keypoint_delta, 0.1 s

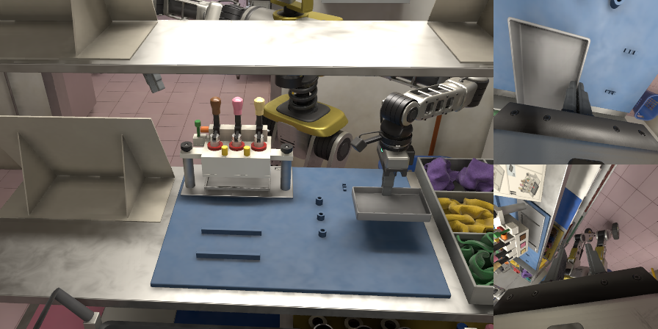R -275 581 1336, 36 88 -30, -56 46 68, 36. L 318 668 925, 0 100 0, 6 0 100, 2. Base. Camera 1637, -1 54 84, 100 2 0

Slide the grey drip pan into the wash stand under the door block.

R500500500 L493476507499500495500500504 B500500500
